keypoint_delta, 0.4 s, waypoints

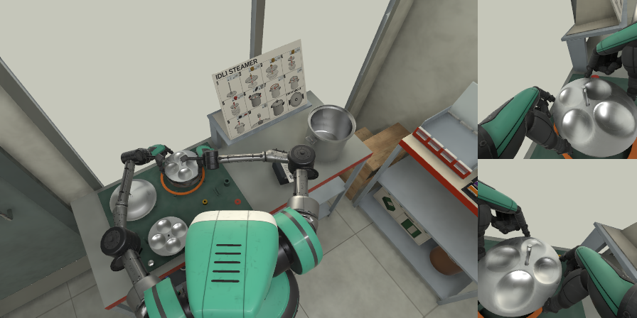R -182 1152 715, -26 96 -2, -13 -2 99, 61, tips 12 -4 125, 15 99 126, 6 43 73, -10 40 65, -21 39 58. L -318 1151 719, 26 96 -4, -22 2 -98, 62, tips 13 5 124, 15 -101 125, 6 -43 73, -10 -40 65, -22 -39 58. Base. Camera 1252, 0 84 54, 100 0 0

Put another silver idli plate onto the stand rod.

R513501501500500505502500496t503501500i500501500m500500500r500500500l500500501 L488501503501500504499500495t502499500i500501500m500500500r500500501l500500500 B500500500
